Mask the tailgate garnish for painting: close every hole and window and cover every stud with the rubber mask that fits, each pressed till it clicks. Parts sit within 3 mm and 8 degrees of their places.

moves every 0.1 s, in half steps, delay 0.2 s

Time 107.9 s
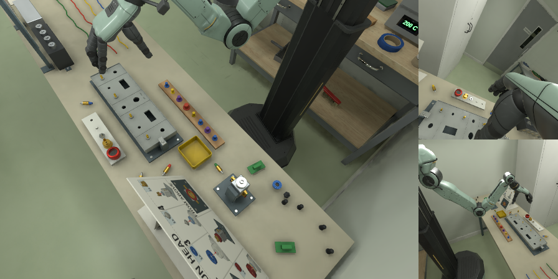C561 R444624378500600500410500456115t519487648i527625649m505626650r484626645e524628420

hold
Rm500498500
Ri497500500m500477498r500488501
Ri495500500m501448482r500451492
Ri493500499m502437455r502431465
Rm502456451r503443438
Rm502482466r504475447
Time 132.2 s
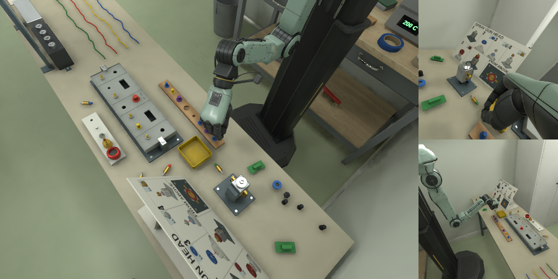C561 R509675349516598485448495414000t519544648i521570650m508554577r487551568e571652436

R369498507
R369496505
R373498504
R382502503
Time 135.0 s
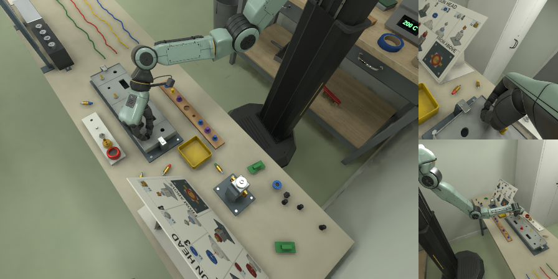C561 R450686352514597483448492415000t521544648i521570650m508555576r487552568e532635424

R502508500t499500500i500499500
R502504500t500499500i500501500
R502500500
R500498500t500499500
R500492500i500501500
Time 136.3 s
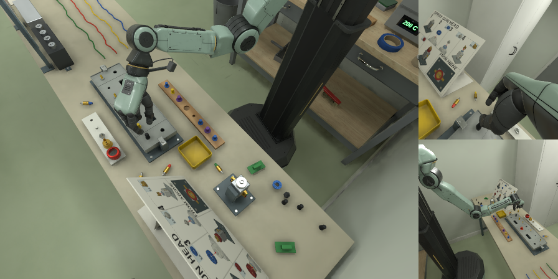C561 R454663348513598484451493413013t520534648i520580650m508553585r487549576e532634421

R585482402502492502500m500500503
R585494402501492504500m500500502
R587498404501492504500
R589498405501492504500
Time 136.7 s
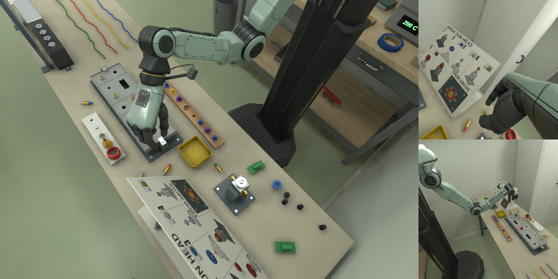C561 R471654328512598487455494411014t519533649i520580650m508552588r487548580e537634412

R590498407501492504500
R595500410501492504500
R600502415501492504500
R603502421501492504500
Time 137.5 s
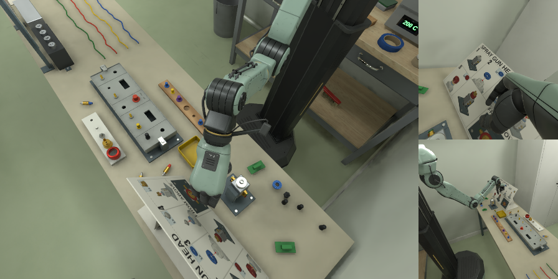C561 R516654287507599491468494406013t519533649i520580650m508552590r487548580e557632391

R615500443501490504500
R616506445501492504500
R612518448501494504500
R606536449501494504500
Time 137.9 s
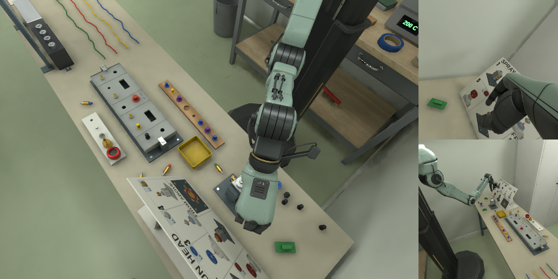C561 R541654274504600493475494403013t519533649i520580650m508552590r487548580e568629384

R591564456498492502500
R573590467498492502500
R545606481500494502500
R522608490498494502500
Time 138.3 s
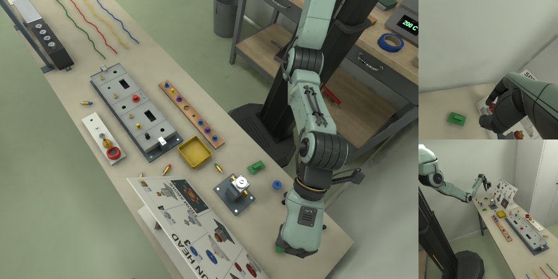C561 R563665263501600494480495402013t519533649i520580650m508552590r487549580e577627380

R507598495498496502500
R500584500498496502500
R496562501
R496544501
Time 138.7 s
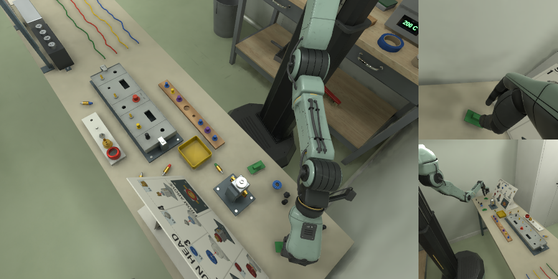C561 R568685261500600496484496401013t519533649i520580650m508552590r487549580e578627379

R496522501
R498506502500500500500
hold
hold
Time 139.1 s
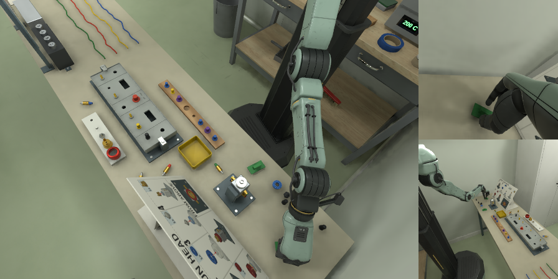C561 R568695261499600495485495401013t519533649i520580650m508552590r487548580e578626378

R498504500t500503500i500498500
R496506501t500506500i500495500
R498504500500502500500t500506500
Rt500506500i500495500
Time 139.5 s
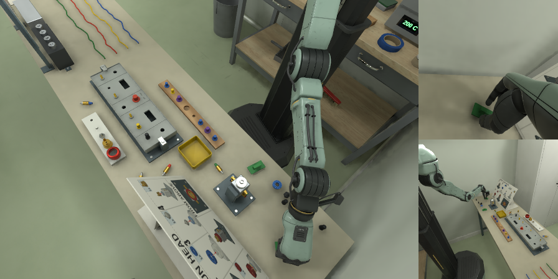C561 R568696261499600495485495401013t519534649i520579650m508552590r487549580e578626378

Rt500506500i500495500
Rt500506499i500495500
Rt500506500i501495500
Rt501504499i501496499
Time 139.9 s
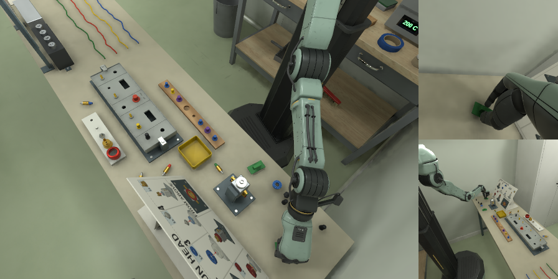C561 R568696261499600495484495401002t519541649i521573650m508552590r487548580e578626378

Rt501510497i502490497m500500497r500500498
Rt502516494i503484494m500499496r500500496
R498494500t502518493i503483493m500500496
R498486500t502518493i503481493m500500496r500500496
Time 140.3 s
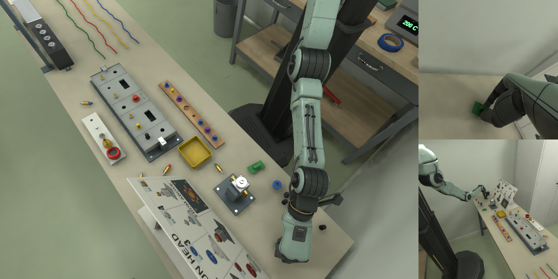C561 R568696261499600495484495401000t520544649i522571651m508552589r487549579e578626378

R500466500m500500496r500500497
R500444500500504500500t502518494m500500496r500500497
R496416503500508500500m500500496r500501497
R487392507500510500500
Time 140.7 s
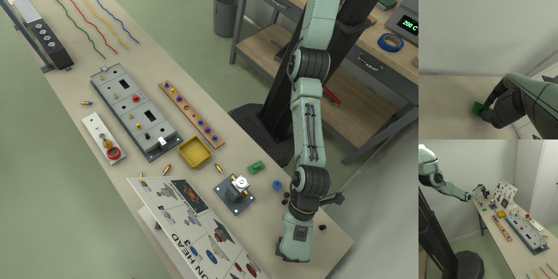C561 R567692261499600495484495401000t520545648i523570650m508552583r487549574e578627378

R464384515500510500500m500500496r500501497
R438394526502512500500
R408422540502514500500m500501497r500501497
R387450548502514500500
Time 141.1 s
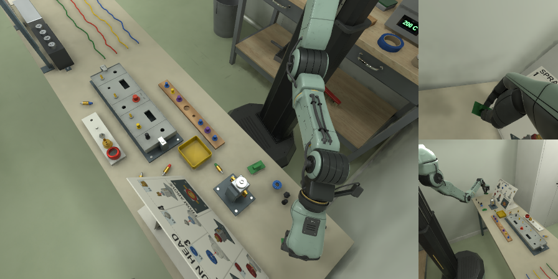C561 R564671262498600494477494403000t520545649i523570650m508552579r487550571e578628380

R376476553502516500500
R372490554502518500500
R372498555502518500500
R375500557500518500500
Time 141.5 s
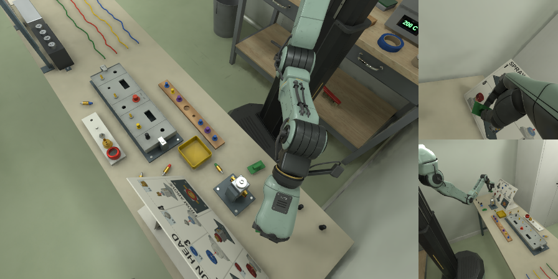C561 R541658273498600494467494406000t520545649i523570650m508553576r487551568e569630384

R377502557500518500500
R377502561502518502500
R381500568502518502500
R389500577500520502500
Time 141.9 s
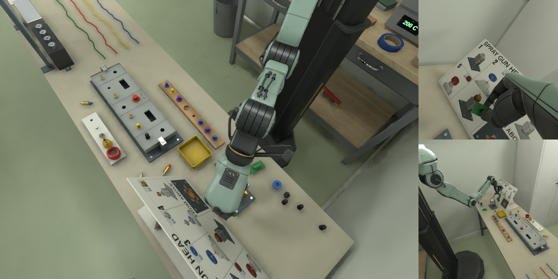C561 R510659287498600495452495412000t520545649i523570650m508553576r487551568e556632391

R399500589500520502500
R411500599500518500500t504519494m500501500r500501500
R423498609500518500500
R433500615502520502500
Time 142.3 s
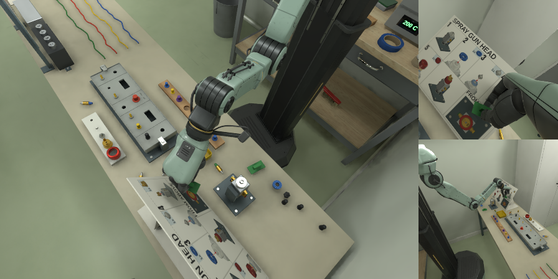C561 R486659305497600496440495420000t520545649i523570650m508553576r487551568e549635400

R437500618502520502500
R439500618502518500500
R440500620502516500500
R440502622502516500500
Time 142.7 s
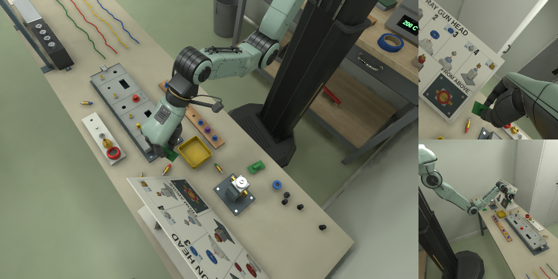C561 R471658331496600496429494430000t520545649i523570650m508554576r487552568e548640413

R440506622500516500500
R442516619502516500500
R447540606502514500500
R456562588502512502500
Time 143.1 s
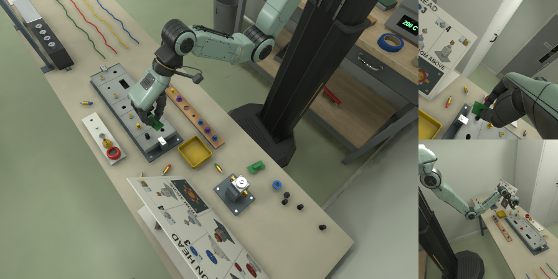C561 R460659355496600496422494438000t520545649i523570650m508554576r487552568e547642422

R472576554502512502500
R487578527500510502500
R496564509500508502500
R500546500
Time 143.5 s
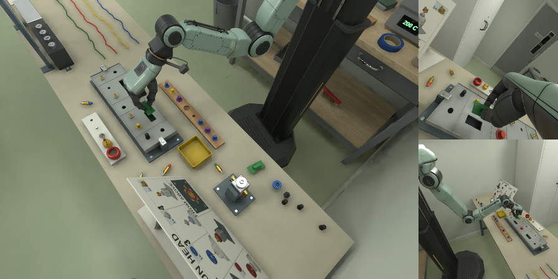C561 R450671374496600497416495445000t520545649i523570650m508554576r487552568e548645430

R501524496
hold
R500500500
hold
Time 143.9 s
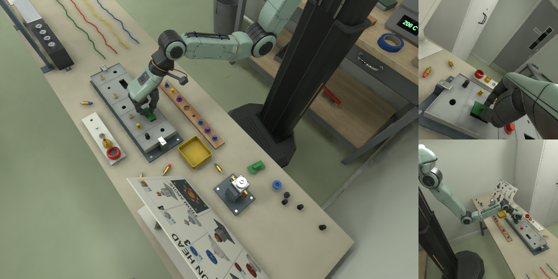C561 R450682375496600497414495448000t520545649i523570650m508554576r487552568e551646431

hold
R502502502502502502500
R505506503
R505508503
R502510502
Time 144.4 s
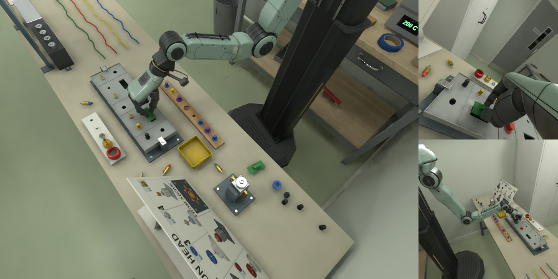C561 R450682375495600498414495449000t520545649i523570650m508554576r487552568e552647431

R500512500
R500514500
R500514500
R500512502
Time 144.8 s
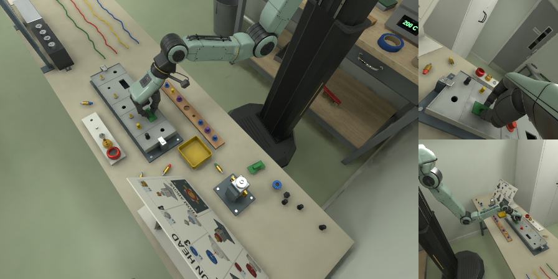C561 R450685376495600498414495449000t520545649i523570650m508554576r487552568e553647432

R502516502
R500522502
hold
Rt501519493
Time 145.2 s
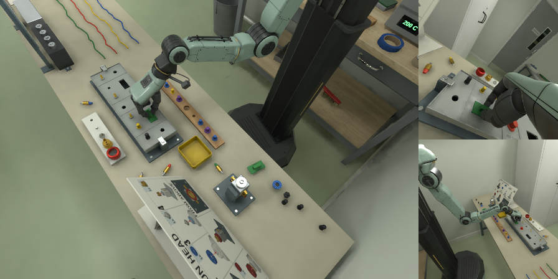C561 R450685376494600498414493449000t520544649i523569650m508554576r487552568e553647432

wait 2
R500516502t501510497i501491497
R500512502t501500500i500501500
R500506500t500499500
R500502500t500499500i500501500
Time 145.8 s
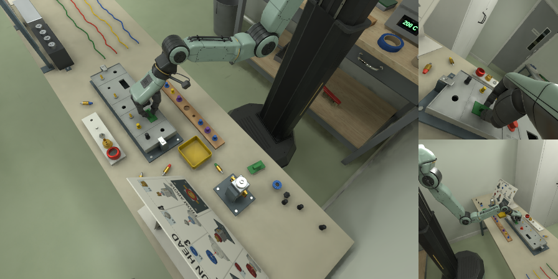C561 R450685376493600497414493449000t520544649i523570650m508554576r487552568e553647432

R500500500t500499500
R502494502t500498500i500501500
R506474499502498500500t500494500i499504500m500500501r500500501
R513456493500492500500t500491500i498509500m500501504r500498505
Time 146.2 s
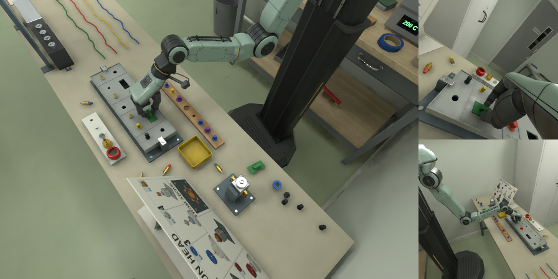C561 R451685376495600498414494449001t520543649i523572650m508554576r487552568e553647432

R545454479500482500500t500492500i498509499m500498508r500499506
R581464464500474500500i499504500m500496507r500499506
R605478451500468500500i500499500m500499507r500499506
R618494444500464498500i500497500m500500506r500498505
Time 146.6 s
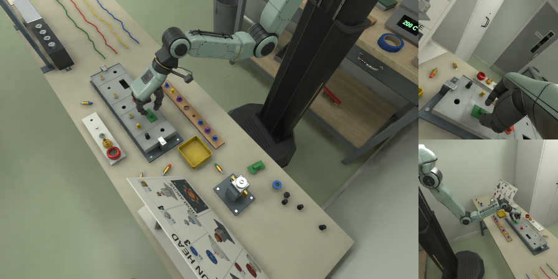C561 R455678374494600498418494443013t520535649i521580650m508554580r487550572e554648432

R619502442499460496500m500501504r500499504
R618502444501458496500
R616502445500456498500m500500501
R615502443500454498500m500500501
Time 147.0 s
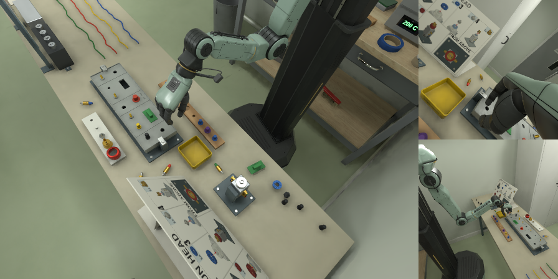C561 R483675360495600497439494421014t520533649i521579650m508552589r487548579e567651434

R619502442499452496500
R621502442499452496500
R621502444499454496500
R621500444499454496500
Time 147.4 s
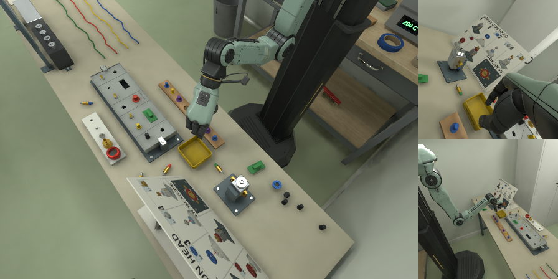C561 R508675348497600496469495405014t520533649i521579650m508552590r487549580e573652435

R620500444500454498500
R616506445500456498500
R604528449499460496500
R586554459499464496500
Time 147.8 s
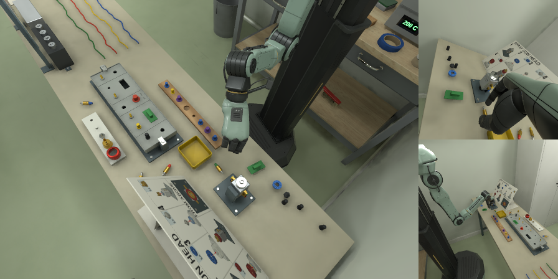C561 R531675337498600496499496400014t520533649i521579650m508552590r487549580e575652433

R556570475497468496500
R526572489497472496500
R507562497498482498500
R500544500498492498500t500501500
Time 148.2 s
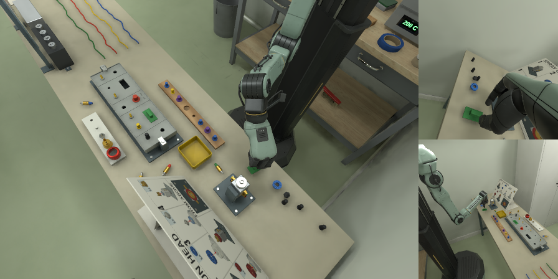C561 R550687328501600496529496405014t520533649i521579650m508552590r487549580e576652430

R500522500
R500508500500500500500
hold
hold
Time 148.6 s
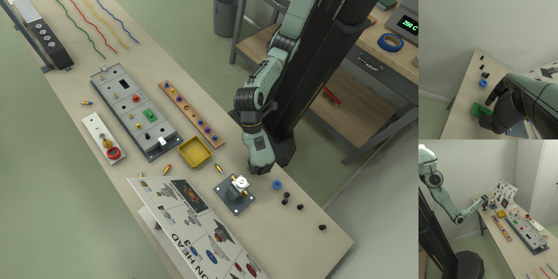C561 R550695328502600495535495407013t520534649i521579650m508552590r487549580e576652431

R502504500t500502500i500499500
R502506500t500505500i500495500
R502504500t499505500
Rt499505500i500495500
